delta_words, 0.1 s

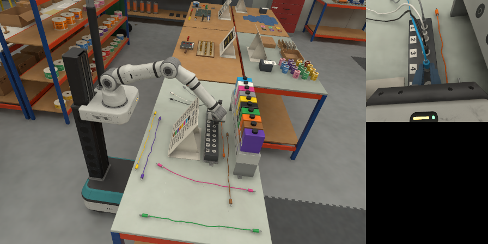R 278 988 1282, 7 76 65, 99 0 -11, 13. Base. Camera 1066, 4 62 78, 100 -7 0

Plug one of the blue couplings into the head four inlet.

R left 1 down 4 near 3 tipnear 1 close 13 B500500500
